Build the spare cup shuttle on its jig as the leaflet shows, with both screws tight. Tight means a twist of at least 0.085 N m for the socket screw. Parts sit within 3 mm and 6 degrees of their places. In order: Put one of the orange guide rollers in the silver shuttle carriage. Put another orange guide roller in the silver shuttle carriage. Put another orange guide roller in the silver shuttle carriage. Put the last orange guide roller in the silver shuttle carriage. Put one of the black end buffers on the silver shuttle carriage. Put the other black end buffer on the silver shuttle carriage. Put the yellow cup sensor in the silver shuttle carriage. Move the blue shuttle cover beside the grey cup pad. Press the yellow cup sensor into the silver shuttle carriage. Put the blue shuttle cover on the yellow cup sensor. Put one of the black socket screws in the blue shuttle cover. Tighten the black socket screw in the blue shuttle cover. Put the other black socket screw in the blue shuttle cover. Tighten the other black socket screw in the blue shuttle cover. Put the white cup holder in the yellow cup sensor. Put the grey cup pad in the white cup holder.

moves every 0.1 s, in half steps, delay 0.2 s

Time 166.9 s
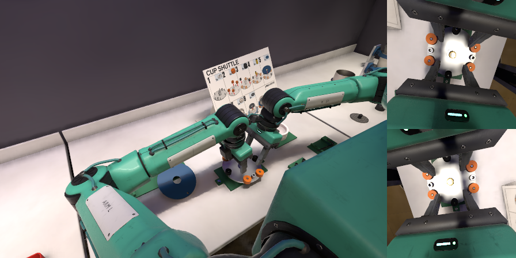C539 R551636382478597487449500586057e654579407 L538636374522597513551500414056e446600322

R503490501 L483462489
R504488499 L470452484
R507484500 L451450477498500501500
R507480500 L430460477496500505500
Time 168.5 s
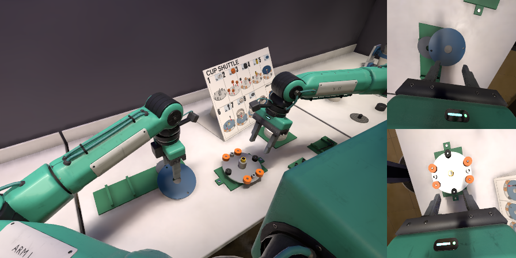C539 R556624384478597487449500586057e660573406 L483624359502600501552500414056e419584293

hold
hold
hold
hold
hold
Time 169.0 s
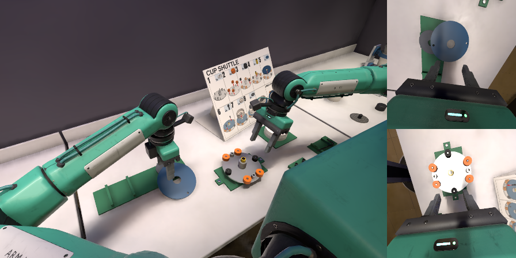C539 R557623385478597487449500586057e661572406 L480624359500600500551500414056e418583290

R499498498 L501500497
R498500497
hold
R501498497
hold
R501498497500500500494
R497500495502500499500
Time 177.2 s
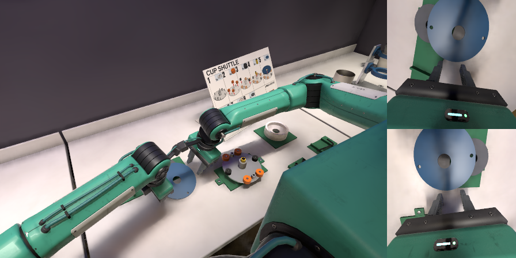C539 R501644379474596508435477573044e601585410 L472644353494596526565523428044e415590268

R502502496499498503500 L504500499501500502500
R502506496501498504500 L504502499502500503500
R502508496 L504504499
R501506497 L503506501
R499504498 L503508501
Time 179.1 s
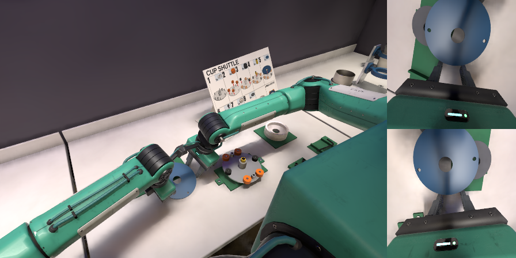C539 R500647378473596508435475572044e600587409 L473646354492596526565525428044e416592270

L514500510
hold
hold
hold
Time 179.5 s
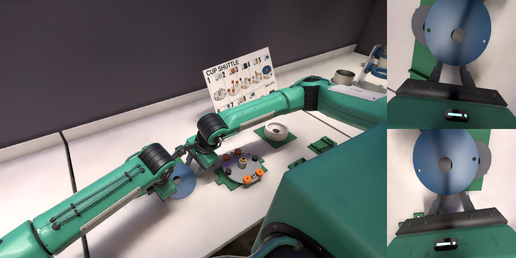C539 R500647378474596509435475572044e599586409 L473646354491596525565525428044e416592271

R489500488
hold
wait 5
L514498510
hold
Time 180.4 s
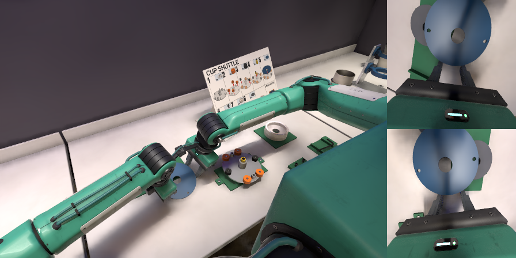C539 R500647378474596509435476572044e599586409 L473646354490596525565525428044e416592272

R489498488
L516496509
R490496485496500505500
L514494507
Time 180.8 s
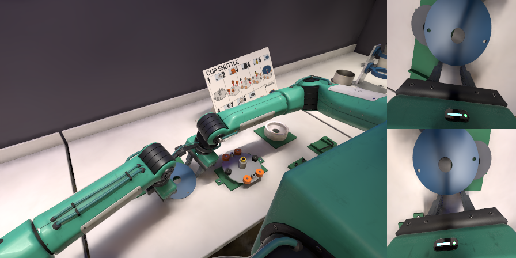C539 R500647378474596509435475572044e599586409 L473646354490596525565525428044e416592272

R492494484 L516492509501504494500
R492492484495500503500 L516490509
R493490483 L516490506
R492488481495500503500 L516490506504504495500
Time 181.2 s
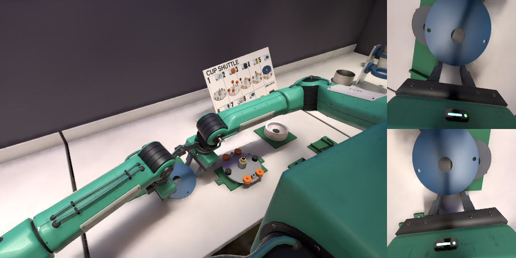C539 R500647378474596509436476573044e599586409 L473646354491597524565524428044e416592272

R493490483493500504500 L516492506503504493500
R492490481492500503500 L516490506501504494500
R494490480492502503500 L516490506500504493500
R494488480494502502500 L516490506500506493500
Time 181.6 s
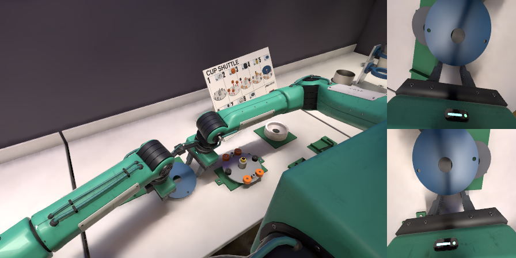C539 R500645377475597508437478574044e599586409 L473645354492597523564522426044e416591272

R496490479494502502500 L518490505
R496490479492502503500 L518490505503506493500
R496490479492502503500 L518490505500506493500
R496490479492502503500 L518490505500506493500
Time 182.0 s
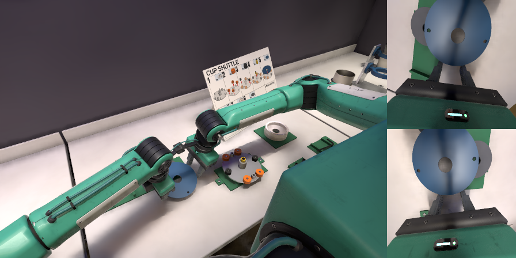C539 R501644375478597507438481576045e598585409 L473643353494598520562520424044e416590272

R496492479492502503500 L518490505500506493500
R496492479491504501500 L518490502500506493500
R495490477491504501500 L518492502499506491500
R496490476492504503500 L518492502499506491500
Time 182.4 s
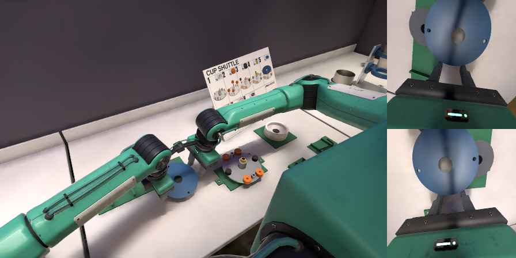C539 R502643374480598504440484578045e598585409 L474642352497598517560516422044e415589272

R496492479492502503500 L519492504500506493500
R497492478492504503500 L521492503499506491500
R497492478491504501500 L521492503499506491500
R496492479491504501500 L520492501499506491500
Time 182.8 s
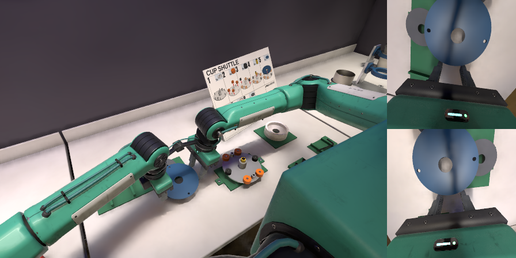C539 R503642372482598501442488581045e598586409 L474641351499599514558512419044e415589272

R496492479492504503500 L518492502499506491500
R496492476492504503500 L520494501499506491500
R496492476492504503500 L520496501499506491500
R496492479491504501500 L520496501499504491500
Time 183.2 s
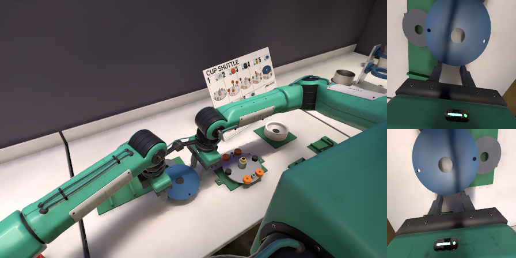C539 R504642370484599499445493583045e597586409 L475640351503599511555507417044e415588272

R496492479492504503500 L520494501500504493500
R494494480492504503500 L520494501500504493500
R495494482492504503500 L520496501500504493500
R493494483 L518496502500504493500
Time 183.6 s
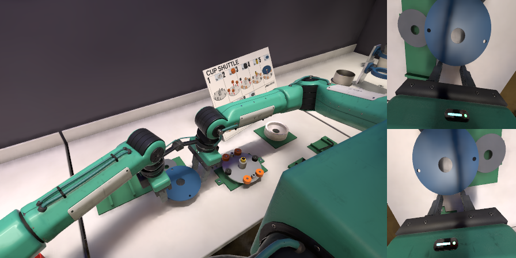C539 R505641368487599496448497585045e597586409 L475640349505600507553503415044e415588272

R493494483495502503500 L518496502
R492494484495502503500 L518496502503502493500
R493494486495502503500 L519496504502502492500
hold
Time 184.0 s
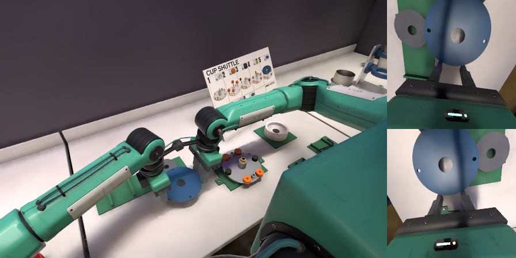C539 R506641366488599494449499586045e597587409 L476640349507600505551501414044e415588273

R492496488496502505500 L518498505
L518496505502502496500
hold
R491496489
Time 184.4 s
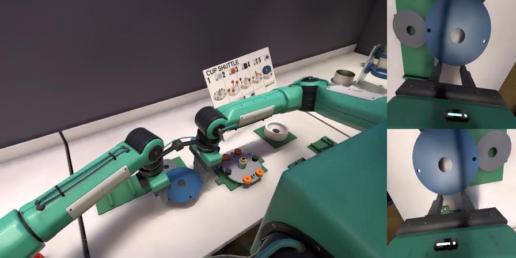C539 R506641366489599493450500587045e597587409 L476640348508600504551500414044e415588272

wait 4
R491494489 L519496507
R492492488 L521494506
R495490489 L522492505
R495488489 L522490505
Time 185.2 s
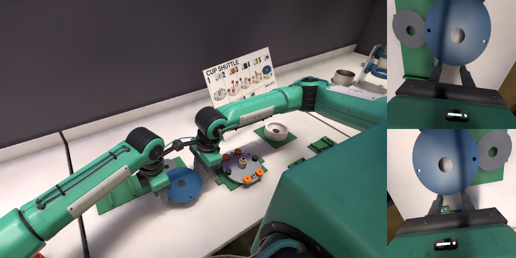C539 R506641366489599493450501587045e597587408 L476640348508600504550499414044e415588273

R497488488 L525488505
R497486488 L525486505
R499484488496500505500 L525486505503500493500
R499484488 L527486504
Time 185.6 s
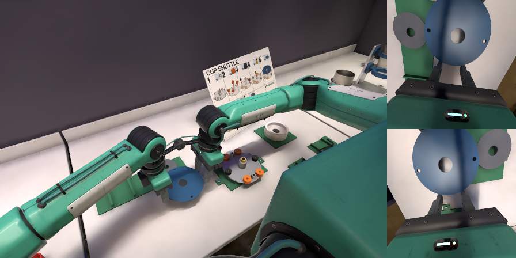C539 R507639366489599493450500587045e598586409 L477639348508600504550499414044e415587273

R499484488 L526486502
R498484487 L524484503
R499484488 L524484503
R499484488 L527486504
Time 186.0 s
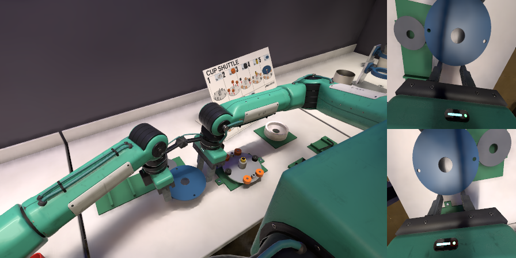C539 R509637365489599493450501587045e599585409 L479636348508600504550499414044e415587274

R499484488 L527486504
R499484488 L526486502
R498486487 L526486502
R499486488 L526486502503500493500
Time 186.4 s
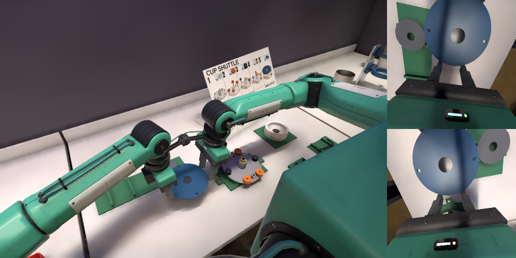C539 R511635365489599493450501587045e600584410 L480634347508600504550499414044e415587276

R499484488 L525486505
R499484488498500504500 L525486505
R498486489 L524486503
R498488489496500505500 L522488505
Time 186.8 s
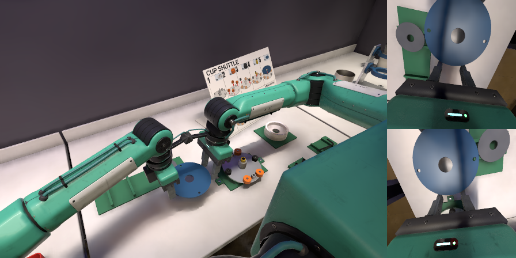C539 R513632364489599492450501587045e601583411 L482632347509600503550499414044e415586277

R495488489 L522490505
R495490489 L519490504
L519492504
R492494488
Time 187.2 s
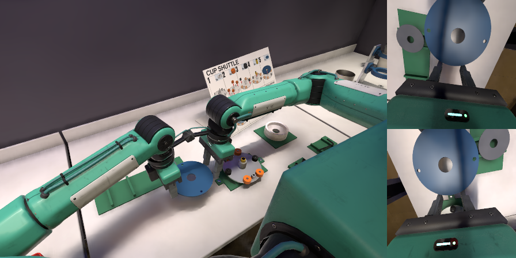C539 R514630364490599492450502587045e602582411 L484630347509600503550498414044e415586278

L518496505
R491494489
hold
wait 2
B500497500
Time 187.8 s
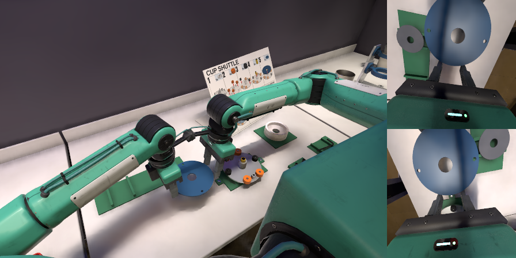C539 R515630364490599492450502587045e602582411 L484629346509600503550498414044e415586278

B500487500
B500472501
B500458501
B500448500
B500441500
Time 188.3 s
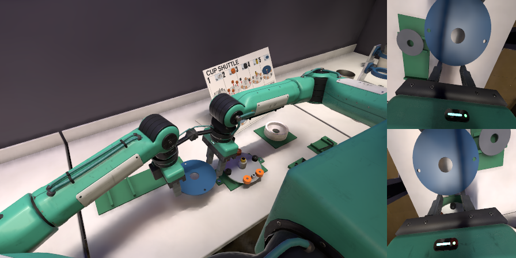C539 R518630366490599492450502587045e607582414 L488630348510599503550498414044e420586281

L515496504 B500439501
B500441501
B500447501
B500456500
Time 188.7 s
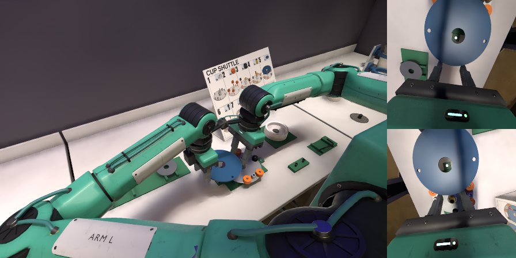C539 R541630378489599492450502586045e628582425 L510629360509600503550498414044e441586292

R488496489 B500469500
B500483500
hold
hold
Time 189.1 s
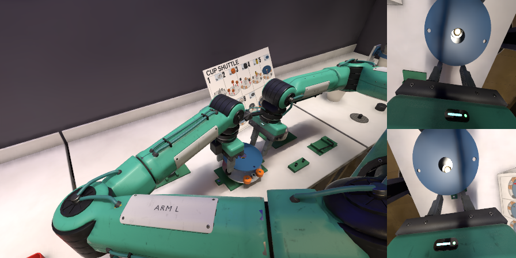C539 R557630386489599492450502586045e645582434 L526629369509600503551498414044e458586300

hold
hold
hold
hold
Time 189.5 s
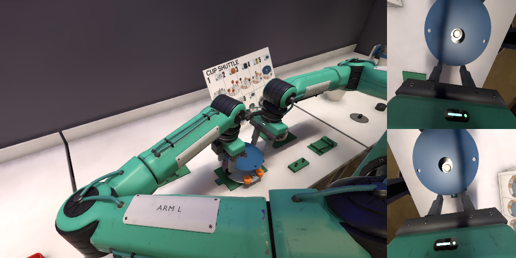C539 R558630387490599492450502586045e646582434 L527629369509600503551498414044e459586301

hold
hold
hold
R492498491 L516498506
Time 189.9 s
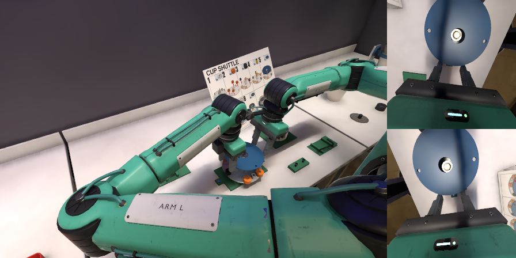C539 R558630387490599492450502586045e646582434 L528629369509600503551498414044e459586301

R492500491 L518502505
R492504491 L518504505
R492506491 L516506506
R492508491 L517508508
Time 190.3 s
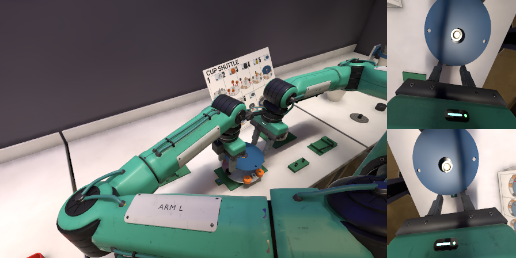C539 R558630387490599492450502586045e646582434 L528630369509600503551498414044e459586301

R493508490 L519508507
R493508490 L518508505
R492508491 L516508506
R492508491 L516510506
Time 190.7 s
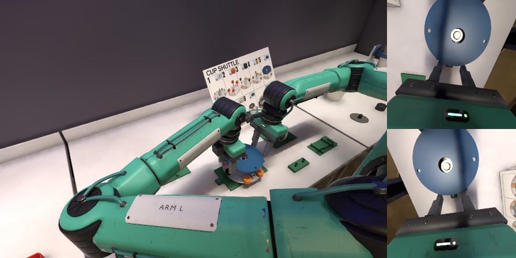C539 R559633387490599492450502586045e647583434 L528632370509600503551498414044e460587301

R492508491 L516508506
R491508489 L516508506
R491504489 L515504504
R491500489 L515502504
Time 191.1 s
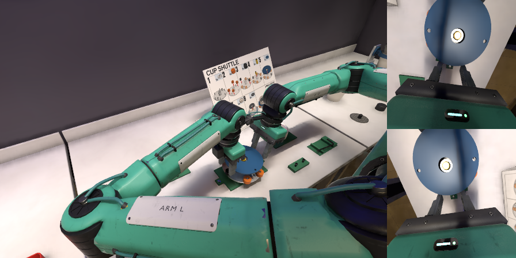C539 R559635387490599492450502586045e647584434 L528634370509600503551498414044e460588301

R491498489
L516498506
hold
hold
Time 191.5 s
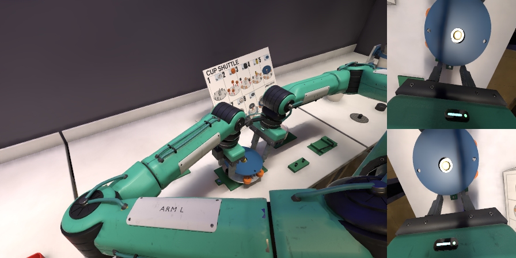C539 R559636387490599492450502586045e647585434 L528636370509600503551498414044e460589300

R492496491
hold
R493496493
hold
R493498493
L513498506
R493498493 L513500506
